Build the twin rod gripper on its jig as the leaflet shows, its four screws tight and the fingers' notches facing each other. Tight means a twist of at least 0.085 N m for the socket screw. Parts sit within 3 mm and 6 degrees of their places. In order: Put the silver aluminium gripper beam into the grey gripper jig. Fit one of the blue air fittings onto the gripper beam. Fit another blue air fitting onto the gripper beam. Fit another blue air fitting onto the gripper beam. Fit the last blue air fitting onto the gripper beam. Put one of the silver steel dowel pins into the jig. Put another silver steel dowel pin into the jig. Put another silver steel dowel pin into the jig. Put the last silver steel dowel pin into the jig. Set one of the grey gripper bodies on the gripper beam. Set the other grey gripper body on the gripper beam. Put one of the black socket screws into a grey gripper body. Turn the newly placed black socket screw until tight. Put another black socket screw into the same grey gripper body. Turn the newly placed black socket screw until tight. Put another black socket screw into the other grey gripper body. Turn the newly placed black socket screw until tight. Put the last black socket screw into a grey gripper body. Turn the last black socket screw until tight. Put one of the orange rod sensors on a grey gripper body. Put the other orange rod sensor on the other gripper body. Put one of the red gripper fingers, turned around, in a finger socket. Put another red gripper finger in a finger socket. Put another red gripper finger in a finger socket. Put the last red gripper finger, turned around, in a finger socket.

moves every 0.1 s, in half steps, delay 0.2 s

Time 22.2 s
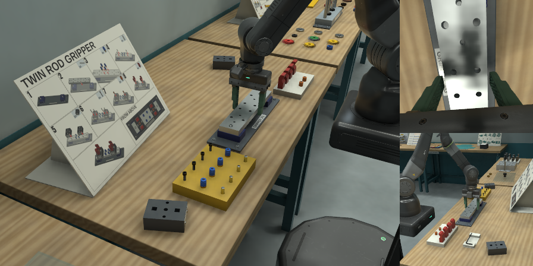C532 R539643514500600500411500546068e582503504

R501462498500504500500
R495454479500526500500
R488454456500552500500
R481458432500578500500
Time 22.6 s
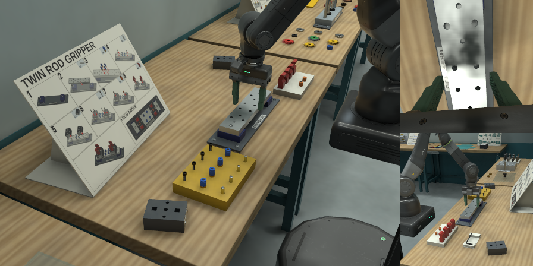C532 R539637512500600500415500553068e588500504

R476464417500598500500
R474468410500606500500
R474472410500606500500
R475474415500602500500
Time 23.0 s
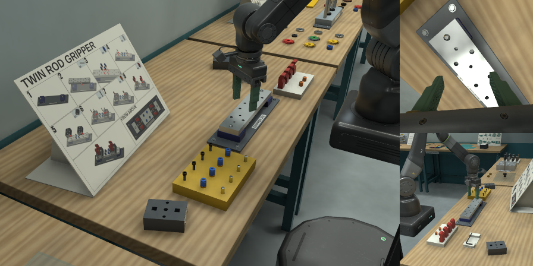C532 R533628495500600501469499595068e592499497

R478478424497594501500
R484484442497572501500
R490490463498548499500
R495494483500524500500
